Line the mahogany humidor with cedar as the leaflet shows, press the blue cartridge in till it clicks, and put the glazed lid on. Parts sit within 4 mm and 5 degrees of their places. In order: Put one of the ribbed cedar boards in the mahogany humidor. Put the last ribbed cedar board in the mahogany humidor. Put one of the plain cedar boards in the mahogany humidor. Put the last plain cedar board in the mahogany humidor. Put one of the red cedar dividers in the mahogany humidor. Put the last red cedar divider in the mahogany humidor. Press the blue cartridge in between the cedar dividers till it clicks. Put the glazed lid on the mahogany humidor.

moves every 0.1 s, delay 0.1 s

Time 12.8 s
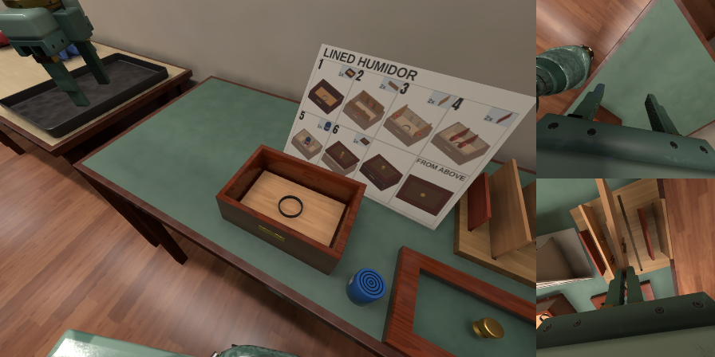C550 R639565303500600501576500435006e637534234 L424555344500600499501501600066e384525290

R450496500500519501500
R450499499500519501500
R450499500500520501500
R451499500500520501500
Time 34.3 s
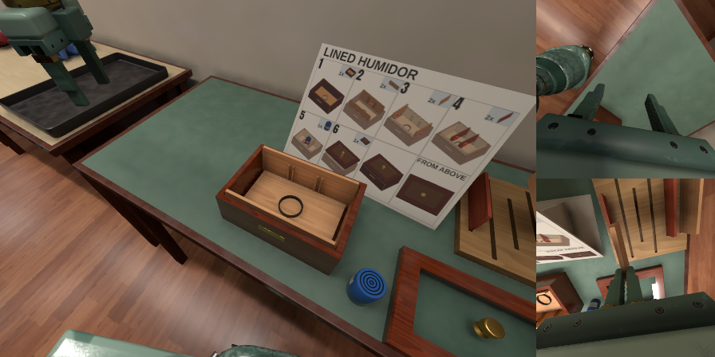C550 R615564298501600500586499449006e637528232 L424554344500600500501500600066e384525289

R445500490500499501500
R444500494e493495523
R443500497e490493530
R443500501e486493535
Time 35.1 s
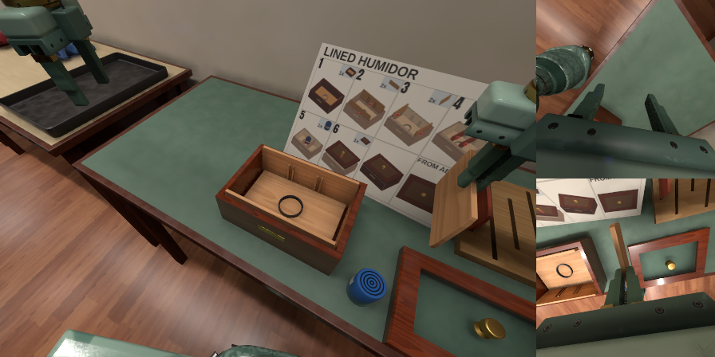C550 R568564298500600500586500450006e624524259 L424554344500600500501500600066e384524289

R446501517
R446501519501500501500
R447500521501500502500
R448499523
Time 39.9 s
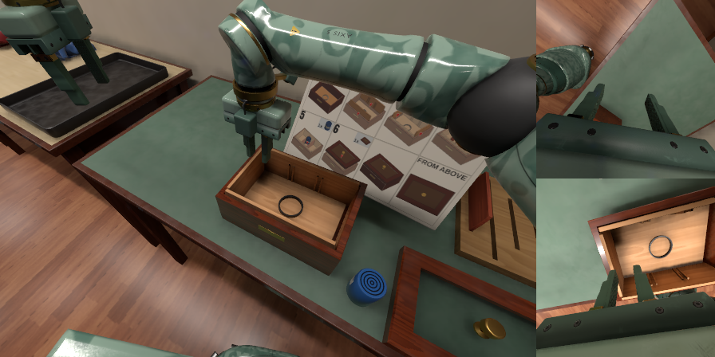C550 R503583330500600501586500449026e570531294 L424554344501600500501500600066e384525289

R554499487
R554499486
R554499486
R555499486
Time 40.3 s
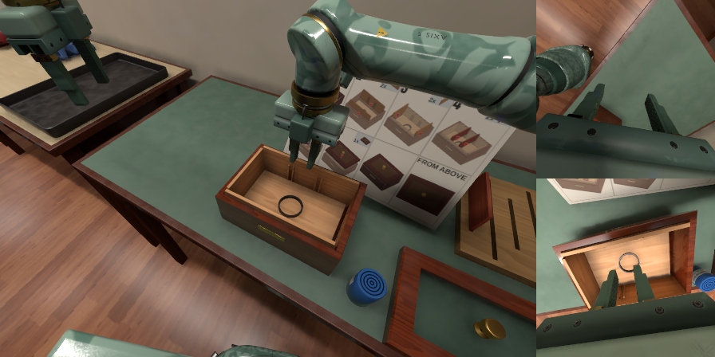C550 R526582324500600501586501449026e592531288 L424554344501600500501500600066e384525289

R554499486
R554499485
R554500485
R554500485
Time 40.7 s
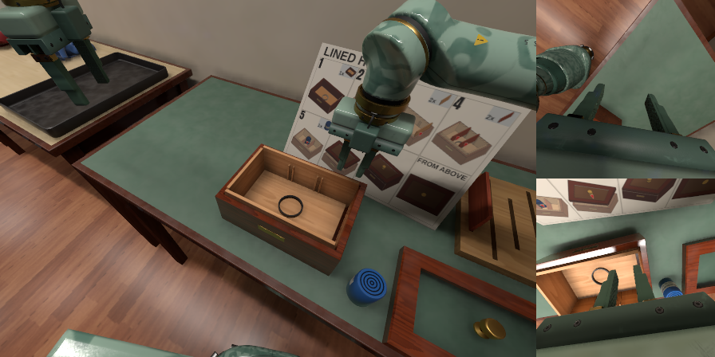C550 R548582318500600500586501449026e611531276 L424554344501600500501500600066e384525289

R554500486
R555500486
R555500486
R553500487
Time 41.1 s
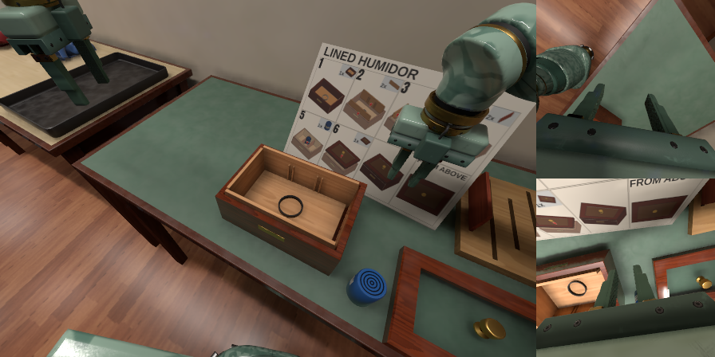C550 R571582312500600500586501449026e625531260 L424554344501600500501500600066e384525289

R553500487
R553499486
R554499486
R554499487
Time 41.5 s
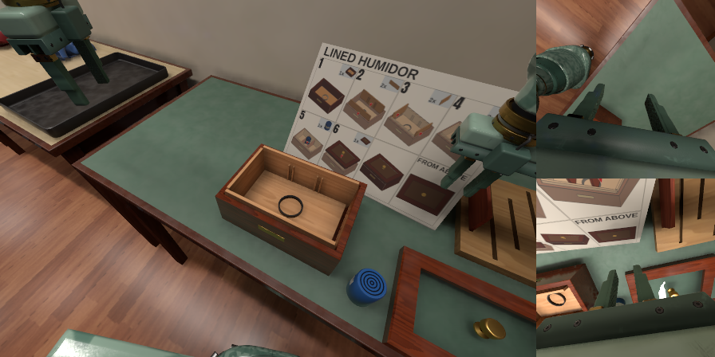C550 R593582306500600500586500449026e634532244 L424554344501600500501500600066e384525289

R554499488
R554500487
R553499487
R553499486
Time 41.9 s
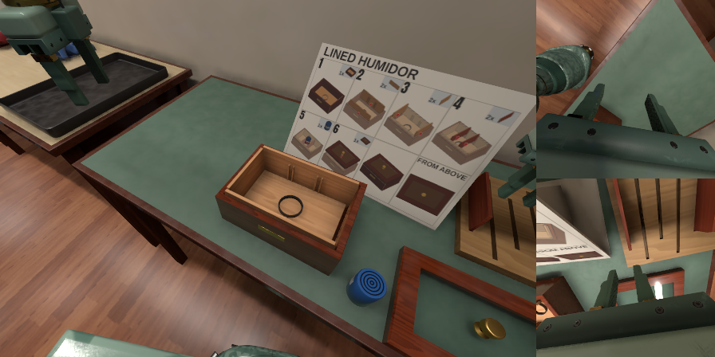C550 R616582301499600500586500449026e637533231 L424554344501600500501500600066e384525289

R554499486
R555499486
R554499488
R553500489
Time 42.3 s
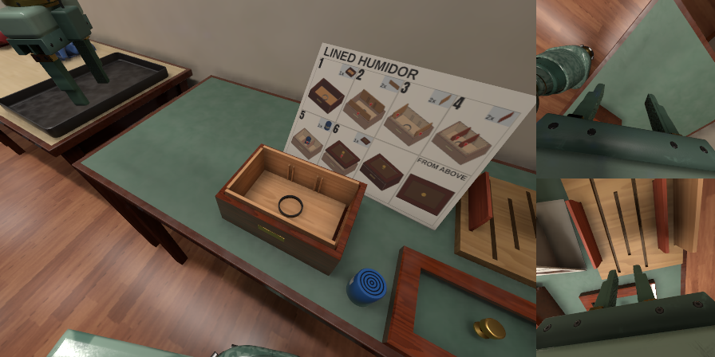C550 R639582295499600500586501449026e638535223 L424554344501600500501500600066e384525289

R553501491
R554501494
R550502498
R535509500
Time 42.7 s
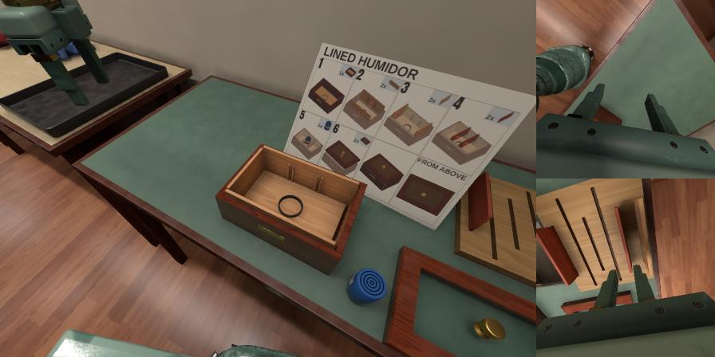C550 R661582291499600500586501449026e638535224 L424554344500600500501500600066e384525289

R519515501
R508511501
hold
hold
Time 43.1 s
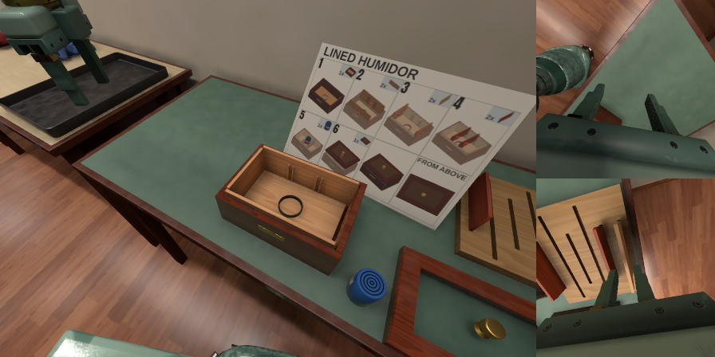C550 R669587291500600500586500449026e638536226 L424554344500600500501500600066e384525289

hold
hold
hold
R500509499
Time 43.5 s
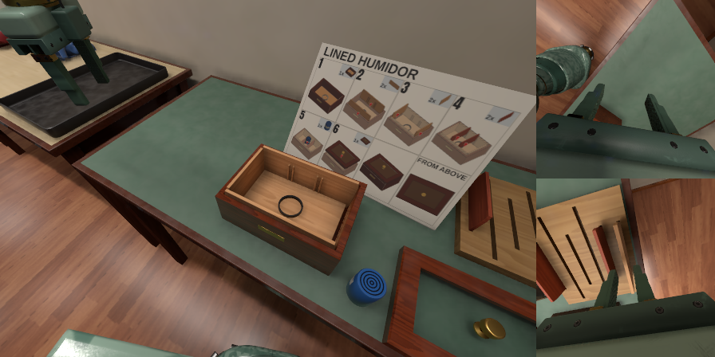C550 R669587292500600500586500449026e638536226 L424554344500600500501500600066e384525289

R500519499
R500523499
R500521500
R500512500
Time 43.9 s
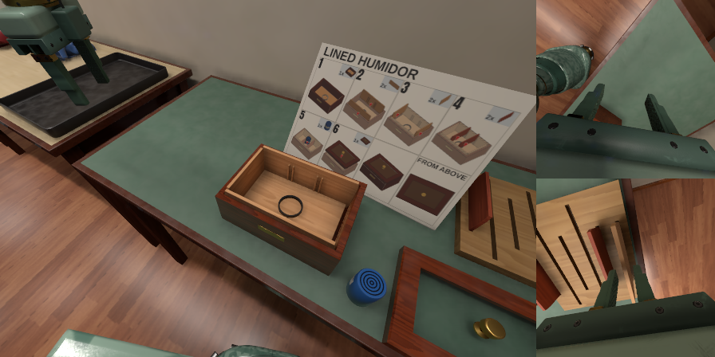C550 R669594291500600499586500449026e638537226 L424554344500600500501500600066e384525289

hold
hold
R500500499500500500474
hold
hold
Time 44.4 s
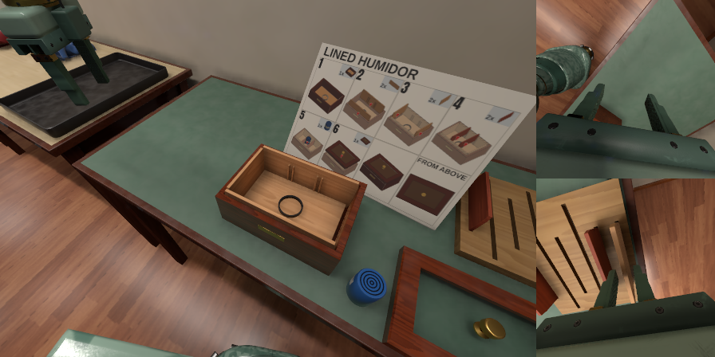C550 R669597292500600500586500449009e638538226 L424554344500600500501500600066e384525289

hold
R499498500
R500490500
R500478500
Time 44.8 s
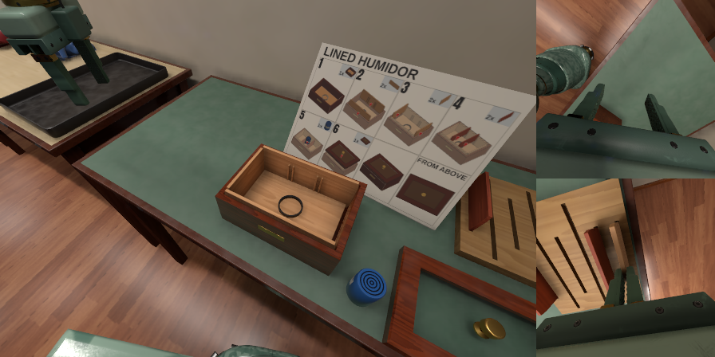C550 R669595292500600500586500449006e638538226 L424554344500600500501500600066e384525289

R499464500
R496454499
R489451500e499484500
R480452501e499483500 Le501499499
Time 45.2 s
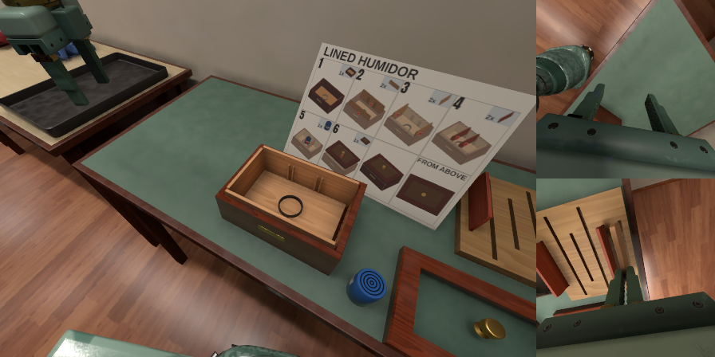C550 R667578292500600500586500449006e638533226 L424554344500600500501500600066e384525289

R468460502
R457472502
R450484502
R447492503499500500500
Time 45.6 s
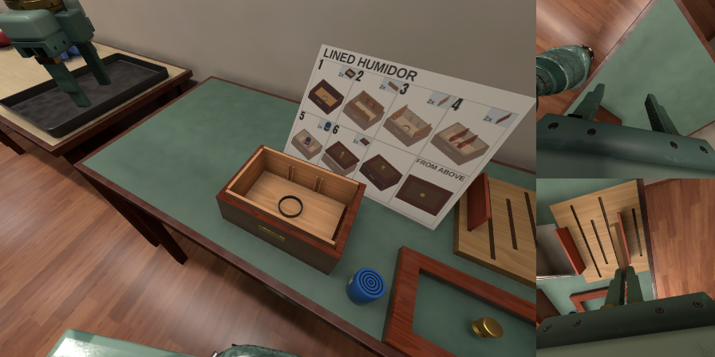C550 R651566293501600500586499449006e638531225 L424555344500600500501500600066e384525290

R446497503
R445499502
R445500502500499500500
R445500502
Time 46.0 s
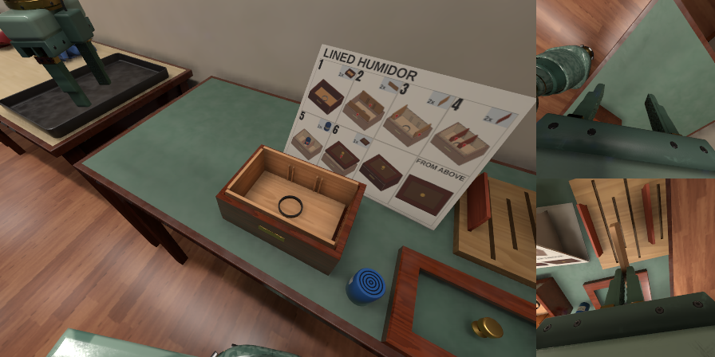C550 R628565295502600500586498449006e638531227 L424555344500600500501500600066e384525290

R444500502
R445500503499500501500
R445501503
R444501502499500500500
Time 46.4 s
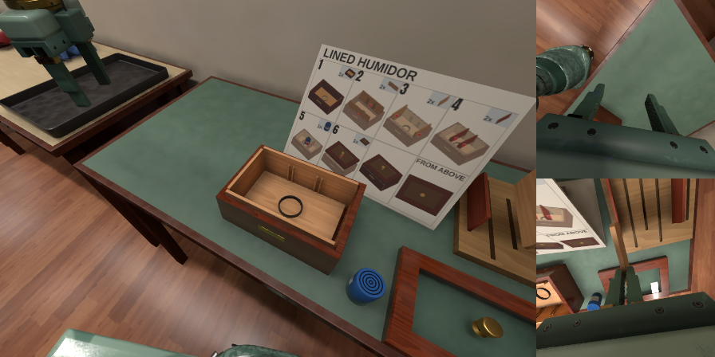C550 R605565297502600499586497449006e636530235 L424555344500600500501500600066e384525290

R445500502e490490530
R445500501
R446500501
R446500501500500500500
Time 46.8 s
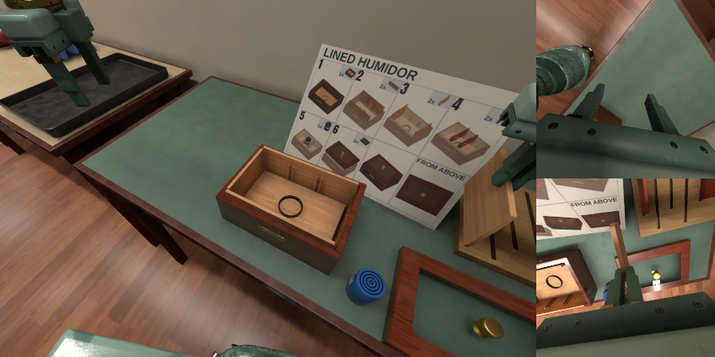C550 R582565298503600499586497449006e631526249 L424555344500600500501500600066e384525290

R445500502
R445499503
R445500504499500501500
R446501507
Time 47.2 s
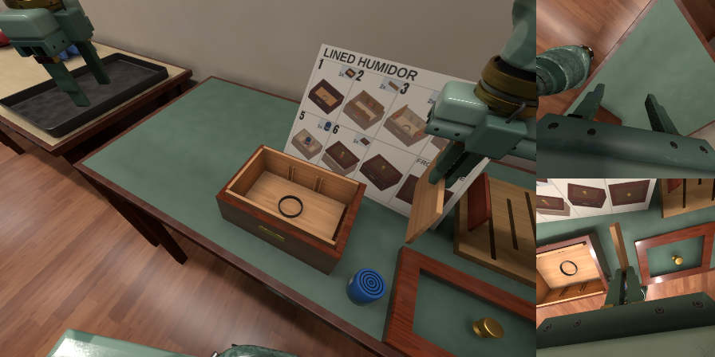C550 R559565299504600498586496449006e619525267 L424555344500600500501500600066e384525290

R449503510
R453504512
R468510509
R483515505
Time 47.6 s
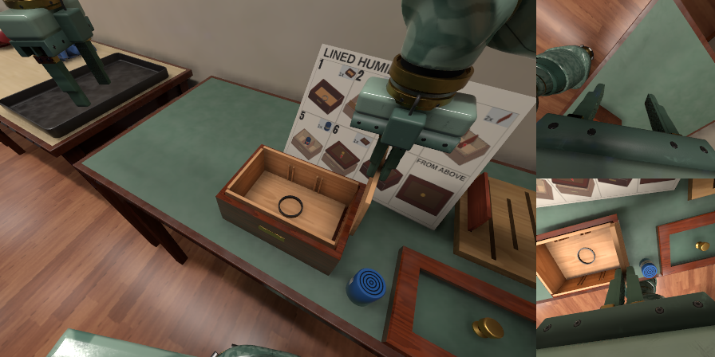C550 R541567304504600498586495449006e606526279 L424555344500600500501500600066e384525289

R494512502
hold
hold
hold
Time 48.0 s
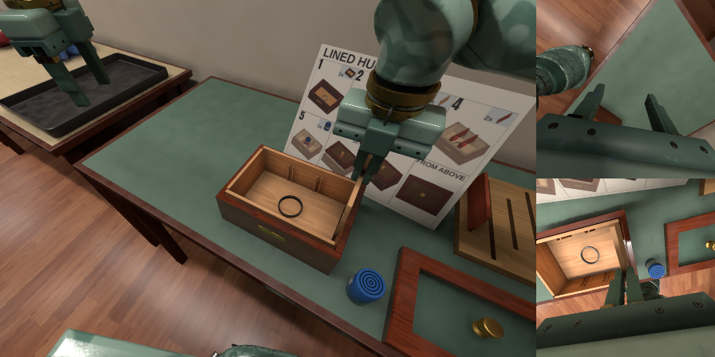C550 R540570305503600498586496449006e605528281 L424555344501600500501500600066e384525290

R500500499
hold
R500502498500500499500
R499505498
R499510498
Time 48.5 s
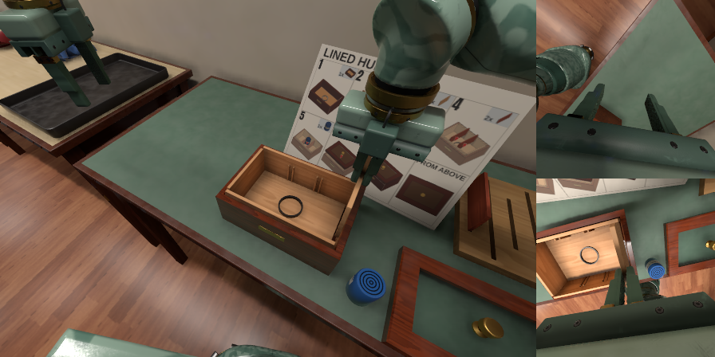C550 R540571304504600498586495449006e604528281 L424555344500600500501500600066e384525290

R500514499500499500500
R502521499
R502527498
R502529498
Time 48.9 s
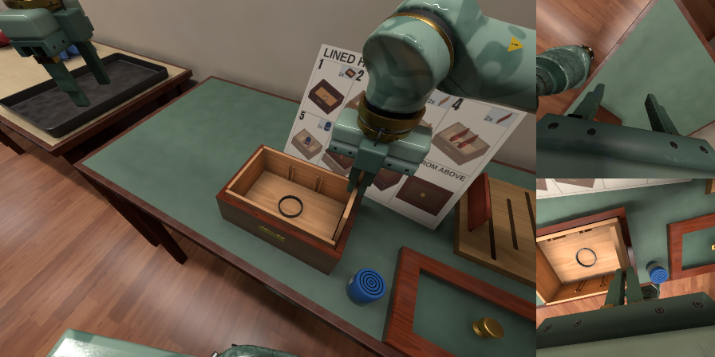C550 R540579304504600498586495450006e605532281 L424555344501600500501500600066e384525290

R502529499
R502523499
R501518498
R501515498500500500500
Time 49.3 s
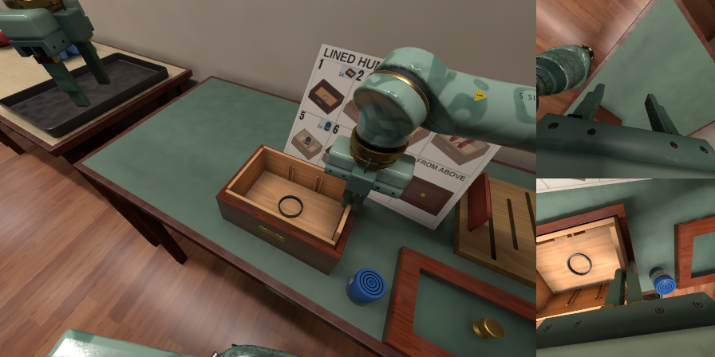C550 R540591304503600498586496449006e606541280 L424555344501600500501500600066e384525289

R501513498501500501500
R501512499
R501510499501500501500
R501506499
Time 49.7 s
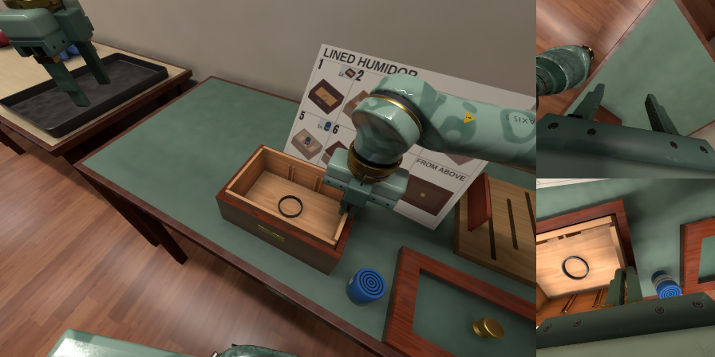C550 R541596304501600499586498449006e608545279 L424555344501600500501500600066e384525290

R500502499500500501500
hold
hold
R500503499500500500520
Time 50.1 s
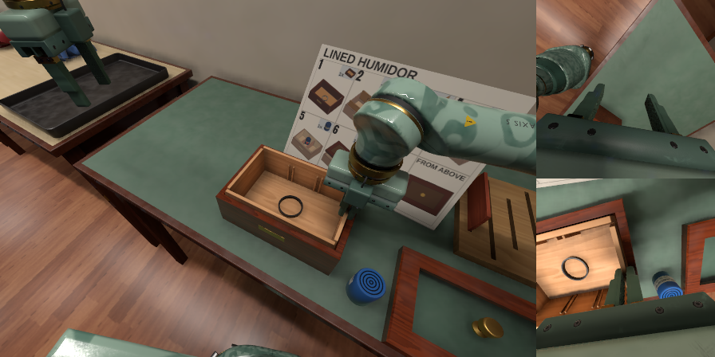C550 R541596304501600500586499449006e608545279 L424555344500600500501500600066e384525290

hold
hold
hold
R502498499
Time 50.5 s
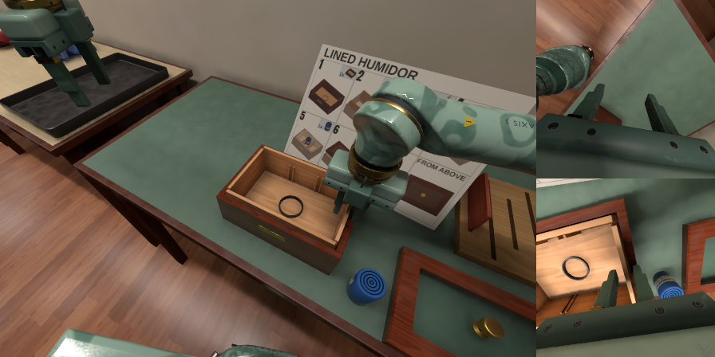C550 R540596304501600500586499449026e608545279 L424555344501600500501500600066e384525290

R502489499
R507476500502500500500
R517466501504500498500
R531470503506500497500
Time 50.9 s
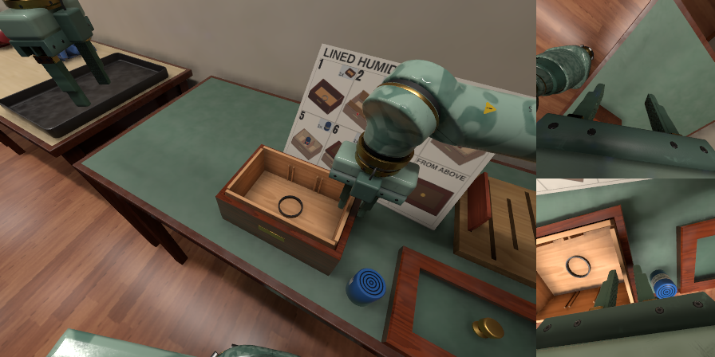C550 R544587304502600502586500449026e611539277 L424555344501600500501500600066e384525289

R544483505509500495500
R552494505510500494500
R554497504510500494500
R554498504511500494500
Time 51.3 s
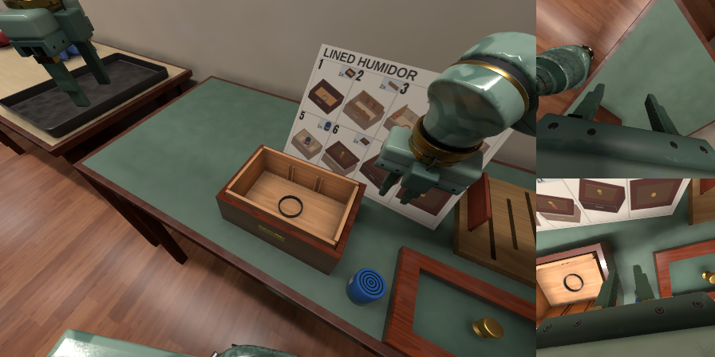C550 R565583306509598516586500449026e624534263 L424555344501600500501500600066e384525289

R553498504511500493500
R553499504511500493500
R555499504511500493500
R555498504510500494500
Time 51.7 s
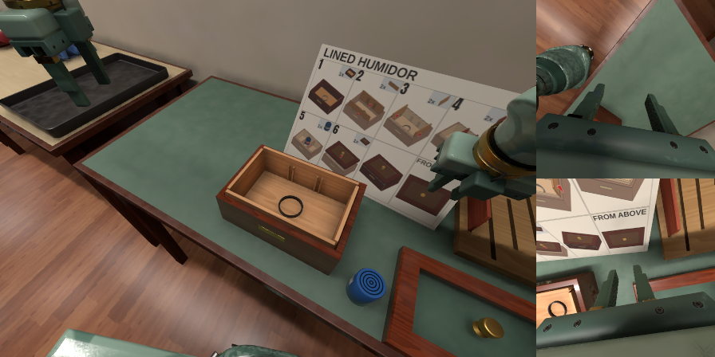C550 R588583307518593532586500450026e634535244 L424555344501600500501500600066e384525290

R555498506510501494500
R553498509508501495500
R551499511506500496500
R545505512
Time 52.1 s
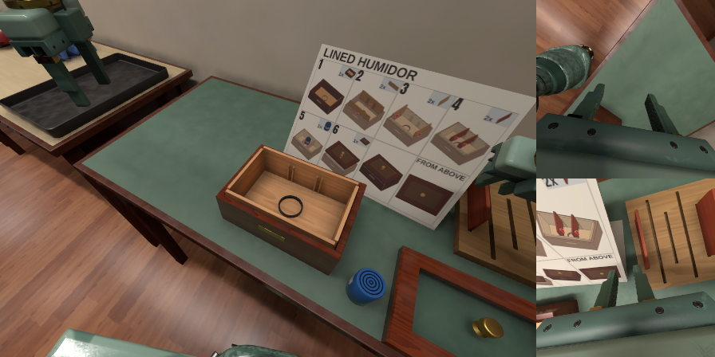C550 R610582311524588542586500449026e638538228 L424555344501600500501500600066e384525290

R535517510502500499500
R521524507
R510524504
R503517501
